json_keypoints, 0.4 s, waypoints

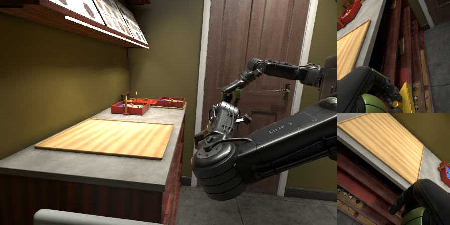R 410 -318 1011, -1 0 -100, 94 35 -1, 7, tips 15 31 124, 15 63 126, 6 43 74, -10 41 66, -21 39 60. L 420 -56 859, 0 0 -100, -72 69 0, 4, tips 15 -38 124, 23 -58 125, 6 -55 125, -10 -43 56, -22 -42 51. Base. Camera 222 694 1196, 44 -87 -22, -89 -45 4
{"right": {"points": [410.4, -317.5, 1131.2, 397.2, -322.7, 1011.3, 422.3, -313.4, 1011.1], "thumb": [14.8, 31.2, 124.0], "index": [15.4, 62.9, 125.7], "middle": [6.4, 43.2, 74.3], "ring": [-10.0, 40.7, 66.0], "little": [-21.0, 39.2, 59.8]}, "left": {"points": [420.0, -55.5, 979.3, 411.1, -47.1, 859.3, 428.6, -63.9, 859.3], "thumb": [14.9, -37.6, 124.2], "index": [23.4, -58.4, 125.4], "middle": [6.3, -55.4, 125.0], "ring": [-10.3, -43.1, 56.1], "little": [-22.0, -42.0, 50.9]}, "base": [0.0, 0.0, 0.000]}

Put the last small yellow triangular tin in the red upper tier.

{"right": {"points": [406.0, -277.3, 1132.4, 394.4, -284.5, 1012.4, 417.0, -270.9, 1012.3], "thumb": [15.5, 31.5, 123.8], "index": [14.9, 62.3, 125.7], "middle": [6.3, 43.2, 74.5], "ring": [-10.0, 40.6, 66.0], "little": [-21.6, 39.0, 59.2]}, "left": {"points": [465.6, -108.4, 1108.7, 458.0, -101.0, 988.8, 472.2, -115.1, 988.7], "thumb": [15.9, -47.1, 121.1], "index": [21.6, -49.7, 122.4], "middle": [6.5, -54.3, 124.8], "ring": [-10.4, -43.3, 55.9], "little": [-21.4, -41.3, 51.1]}}
